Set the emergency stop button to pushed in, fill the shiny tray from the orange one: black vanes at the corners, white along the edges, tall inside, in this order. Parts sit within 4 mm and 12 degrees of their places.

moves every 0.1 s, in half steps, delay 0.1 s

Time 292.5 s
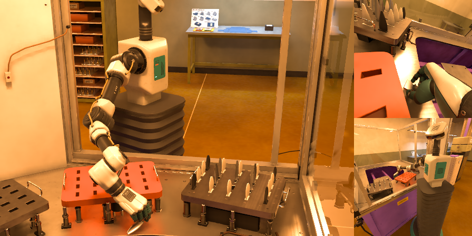C520 R471713570517595528586500448011t515528624i515565625m506543569r491540561l480539555e425651644

R499476504t502522493i503479493m500500497r500500497l500500498
Rt502524492i503476491m500500497l500501498
Rt503527490i505473489r500501498
R501496504t503530488i505471487m500501498l500501499
R501492504r499501499l500501499
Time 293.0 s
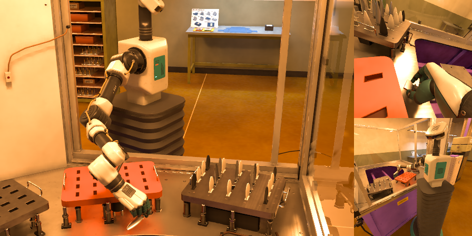C520 R471709570517595528586500448010t515529624i515564625m506543564r490540557l479540552e422649644

R499472504m500501499r500501499
R499448504m500501499l500501499
R499420504
R499404504t508529489i501470487r499502499
R499392504
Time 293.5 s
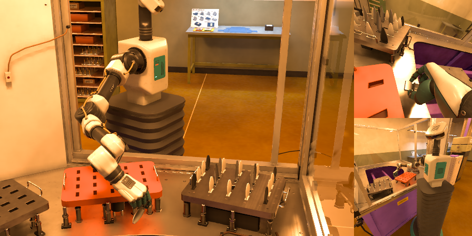C520 R471699570517595527586500448010t511530624i520564625m506545563r490541556l478542551e417646644

R499394504t510529489
R501410504
R501428504t505530488i506471488
R501456504
Rt500530488i505472488
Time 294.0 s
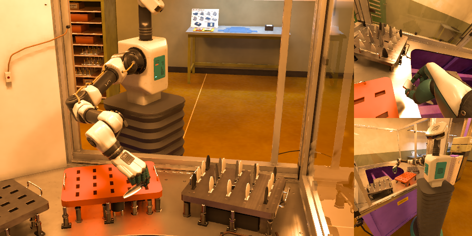C520 R471678570517595527586500448011t519529624i515564625m506545562r490543556l478542551e409633642

hold
hold
hold
hold
R500496506
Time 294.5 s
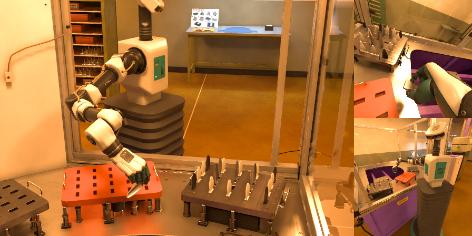C520 R471677570517595528586500448011t516529624i518564625m506545562r490543556l478542551e409632642

hold
R501496504
hold
hold
hold
Rt505529488i502471487 B498503502
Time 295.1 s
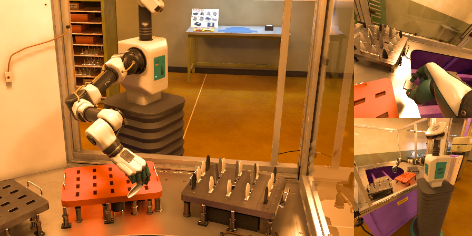C520 R471677570517595528586500448011t516529624i518564626m506545562r490543556l478542551e409632642

B492510507
B483521513
B476531519
B470538524
B468540526
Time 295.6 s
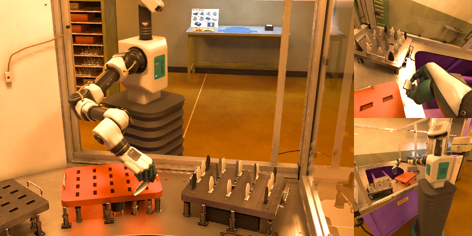C520 R477678579516594529587500451011t517529624i518564625m506545562r490543556l478542551e411631650

B469538525
R494500499 B474533521
B480525516
R500504492 B489514509
hold
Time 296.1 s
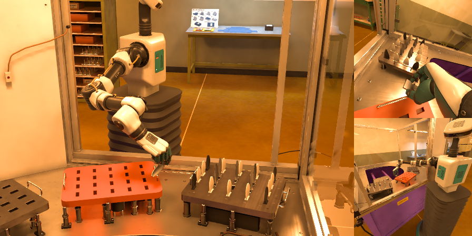C520 R488677606514595529591500458011t517529624i518564625m506545562r490543556l478542551e419632669

hold
hold
hold
hold
hold
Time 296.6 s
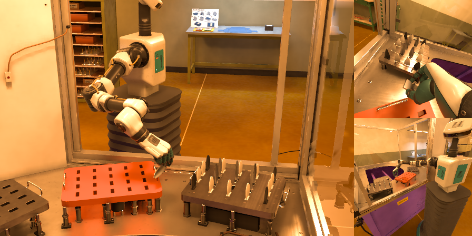C520 R490678605513595530591500459011t517529624i518564625m506545562r490543556l478542551e419632670

hold
hold
hold
hold
hold
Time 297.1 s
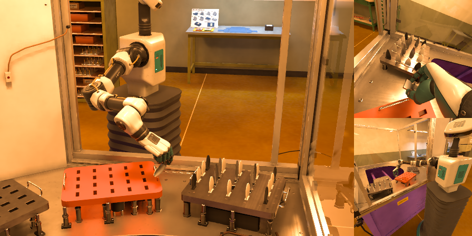C520 R489677607513595529591500459011t517529624i518564625m506545562r490543556l478542551e419632670

R505500505496500507500
R511504505490500514500
R517508504487500519500t505529488
R520508503482500524500
R520506503479502526500
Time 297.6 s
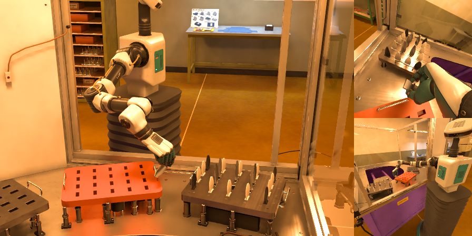C520 R491679606506597525591505459011t517529624i518564625m506545562r490543556l478542551e422635670

R520504503475502525500
R516500502473504524500
R516500504473504524500
R514498503472504522500
R513496505472504520500t501529489
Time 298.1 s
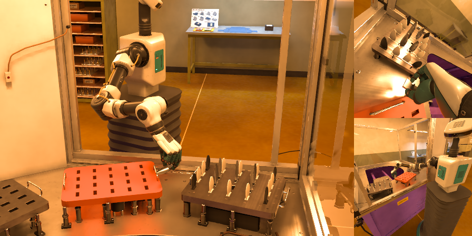C520 R495681605486599505588515455011t520529624i518564625m506545562r490543556l478542551e428644672

R510494509470506519500
R507492512470506519500
R504492516469506517500
R504492517469504515500
R501492521469504515500
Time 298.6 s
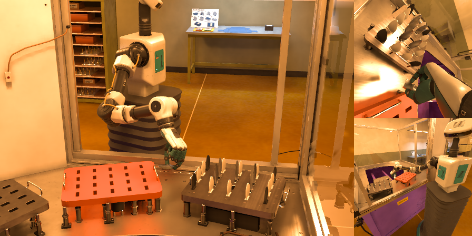C520 R496680606470594482583516447011t519529624i518564625m506545562r490543556l478542551e433654676

R500492525467504515500
R495492528467506515500
R492492531467506515500
R489492534470504513500
R485494542468504513500t500529489
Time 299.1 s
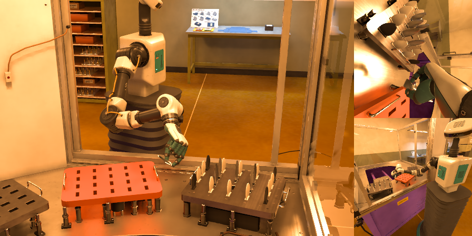C520 R495678611459582460579510440011t519529624i518564625m506545562r490543556l478542551e434664684

R481494545467504515500
R475496549467504515500
R472496553469504515500
R467498558469502515500
R463500559469502517500
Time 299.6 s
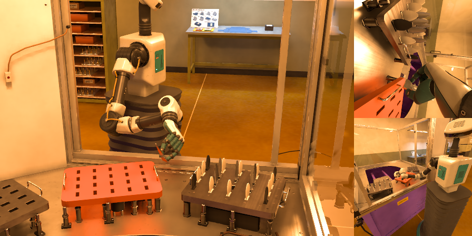C520 R490677621449564442576502436011t518529624i518564625m506545562r490543556l478542551e430674696

R460502560470502519500
R460506560472502520500
R460508560472500522500
R462514561473498524500
R465516557477498525500
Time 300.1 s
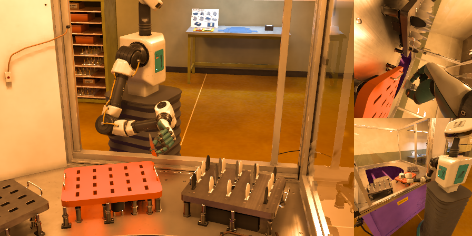C520 R480678634441539429576498435011t518529624i518564625m506545562r490543556l478542551e421682713

R476516547482498522500
R486516532487498517500
R494524515
R499534506
R502538500
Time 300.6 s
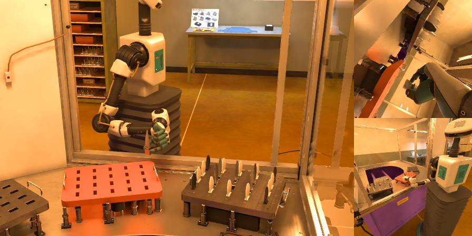C520 R473682644438519424577501437011t518529624i518564625m506545562r490543556l478542551e415684727

R502538500
R502522500
R501508502
hold
hold
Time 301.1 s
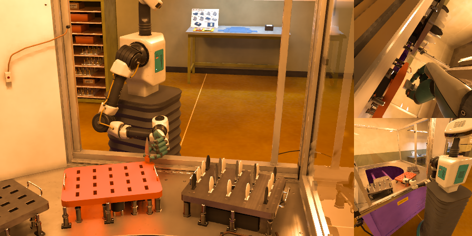C520 R473689644438519424577501437011t518529624i518564625m506545562r490543556l478542551e415685730

hold
hold
hold
R504496499
hold
R504498499
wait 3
R501498502500498502500
R501500502500496502500
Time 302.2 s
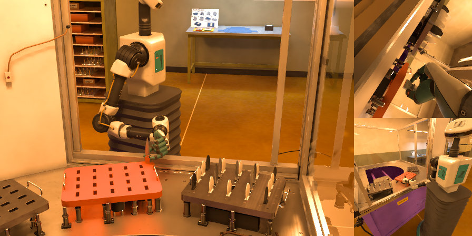C520 R474689644438519424577501437011t518529624i518564625m506545562r490543556l478542551e415685729

R501504502500496502500
R501508502
R501508502
R502506500
hold
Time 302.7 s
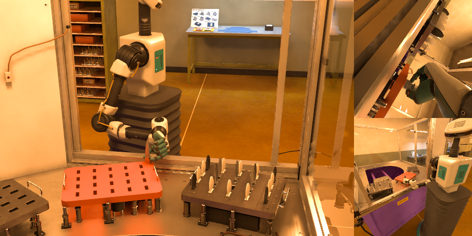C520 R474691644439519423579502438011t518529624i518564625m506545562r490543556l478542551e414684730

hold
hold
Rt501515496i501484495
R503498503t501500500i500499500
Rt500498500i500502500
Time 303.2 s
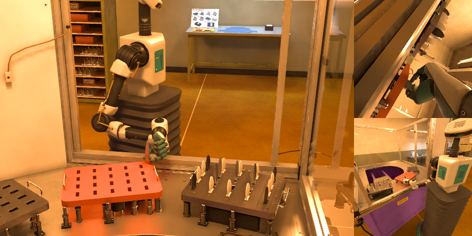C520 R474692644439519423579502438012t518528624i518564625m506545562r490543556l478542551e414684730

Rt500496500i501504500
Rt499490500i500510500m500499503r500499502l500499501
Rt498489500i499512500m500499506r501497503l501497503
Rt498493500i498507500m500500507r500498506l501498505
Ri498502500m500500506r500499504
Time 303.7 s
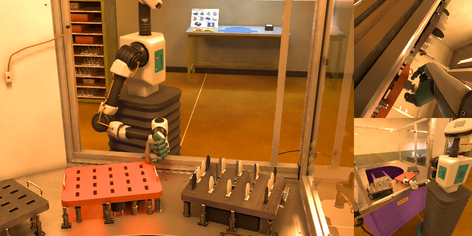C520 R474692644439519423579501438028t517517625i517576626m506544567r490541558l478540553e414685730

Rm500500505r500500503l500500502
Rt499501500m500499504r500500502l500500502
Rr500500502
Rm500500502r500500502
Rr500500502l501500502
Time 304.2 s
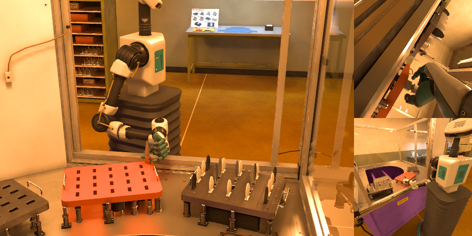C520 R474692644439519423579501438028t515517625i516576626m506543573r490541563l478539557e414685730

Rr500500502
R506496508r500500502
R516492518l500500501
R527488532
R535484540
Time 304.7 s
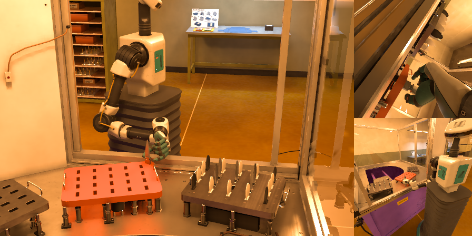C520 R475691646439519423579501438028t515517625i516576626m506544574r490540566l479539559e416685732

R533466541
R529434534
R522408526
R516394518
R511402513
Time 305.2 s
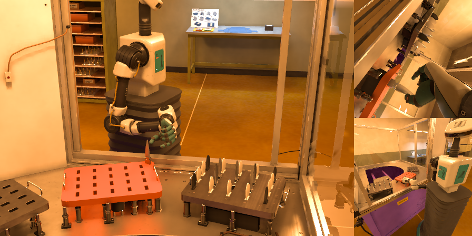C520 R482677654439519423579501438028t515517625i516576626m506544574r490540566l479539559e427690742

R508422510
R506452508
R505478503
hold
R502496500
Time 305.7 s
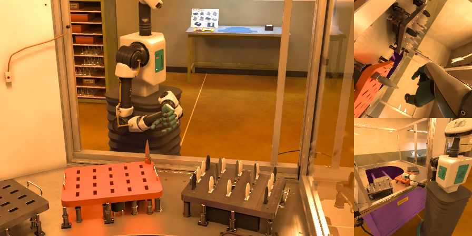C520 R483664656439519423579502438028t515517625i516576626m506544574r490540566l479539559e437692742

hold
hold
Rt500497500i500504500m500500504
R501498502t500488501i502514501m499505522
Rt500478500i505522500m498528544
Rt500475498i506521499m498551544
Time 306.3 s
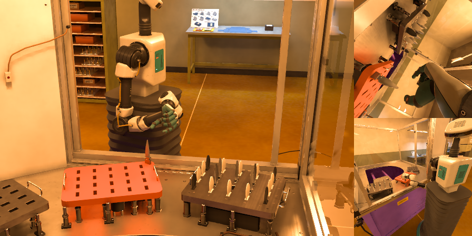C520 R483664655439519423579502438039t515511625i516585627m507545588r490540566l479539559e437692742

Rt500481497i506514498m499550528
Rt500490498i504509498m503538508
Rm502519501
hold
hold
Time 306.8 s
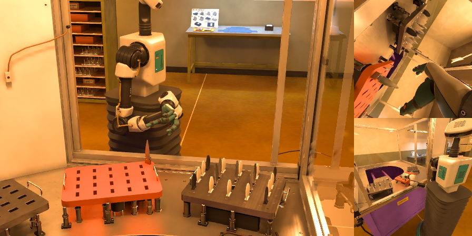C520 R483664655439519423579502438096t515488623i524606624m506605626r490540566l479539559e437692742

hold
hold
B502503495
B506508488
B512515478
B517521469
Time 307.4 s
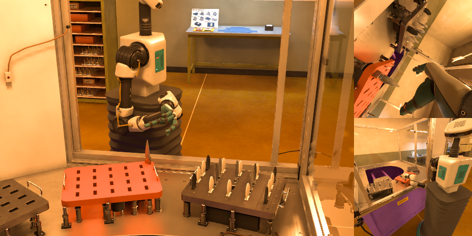C520 R481664656437519424577501437096t515488623i524606624m506606626r490540566l479539559e438692743

B522527460
B526531453
B530536445
B534539439
B538544431
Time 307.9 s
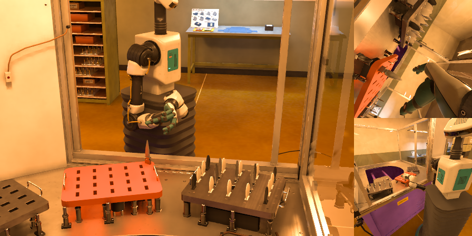C520 R480664662426519436566501425096t515488623i524606624m506606626r490540566l479539559e450692754

B541547426
B543550423
B546551420
B548553416
B548554415
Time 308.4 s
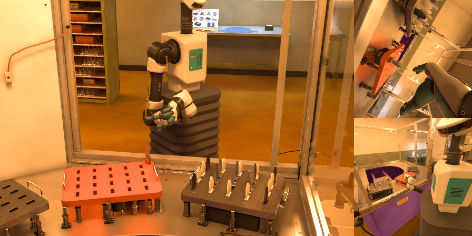C520 R478664672411519459542501409096t515488623i524606624m506606626r490540566l479539559e473692769

B548554415
B548554416
B546551419
B545550422
B543548424
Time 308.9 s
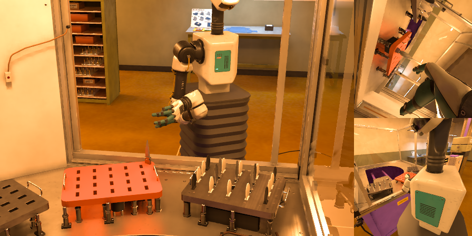C520 R479664683403519488513501401096t515488623i524606624m506606626r490540566l479539559e503691777

B540545429
B535541436
B532538442
B528533449
B524528457
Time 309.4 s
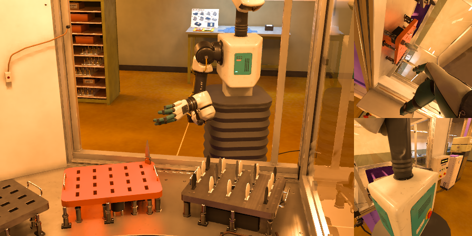C520 R482664691402519511489502401096t515488623i524606624m506606626r490540566l479539559e528691777

B519523465
B513517475
B508510484
B504505493
hold
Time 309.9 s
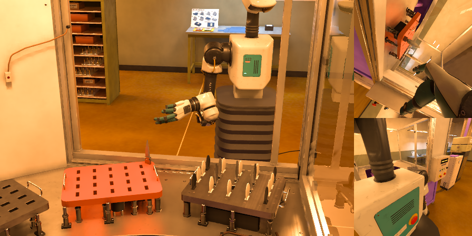C520 R484664694404518521479502402096t515488623i524606624m506606626r490540566l479539559e540691774

hold
hold
hold
hold
hold
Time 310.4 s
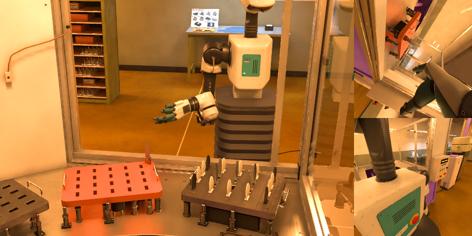C520 R483664694404519521479502402096t515488623i524606624m506606626r490540566l479539559e541692774

hold
hold
R488492489495502495500t500508501i500496501m500495499
R473486475490506489500t500517501i500488501m500488499
R455474458484512482500t500516501i500487501
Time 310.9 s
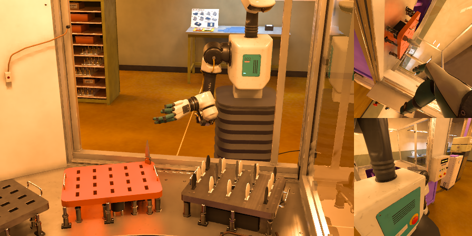C520 R482664693405521521478500402096t515492624i524603625m506603625r490540566l479539559e540691773

R443464448483516477500t500513500i500488500m500487500
R441454448482520475500t500514500i500489500m500487501
R448452454484524475500t500515500i500489500m500487501
R463460458484526475500t500515500i500489500m500488500
R476470455483524477500t500511500i500489500m500488500
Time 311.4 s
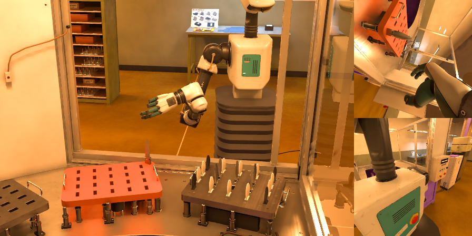C520 R469656682415542532462493408052t515516624i524583626m506583626r490540566l479539559e520686751

R490486448481522477500t500508500i500488500m500488500
R500496442482520475500t500501500i500489500m500490500
R508504436480518472500t500502500i500494500m500495500
R510508435480518472500m500498499
R510508435480516472500t501511497i499495498m500495498r500500498l500500499
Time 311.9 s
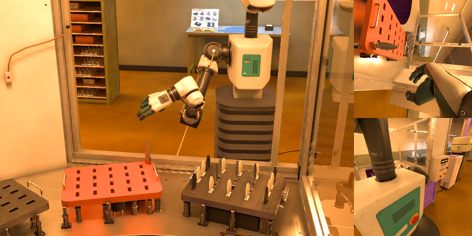C520 R468655669433565537444490418029t515525624i524569626m506569625r490540566l479539559e520678730

R512508437480516474500t500503499i500497499m500498499r500499500l501500500
R511504439478516474500t501508498i500494499m500495499r500500498l500500498
R510502443478516472500t500499501i500501501m500501501r500500501l500500501
R509496447479516470500t500505500i500498500m500498500r500501498l500500499
R508494451480518472500t499494502i500504501m500503501r500500502l500500501
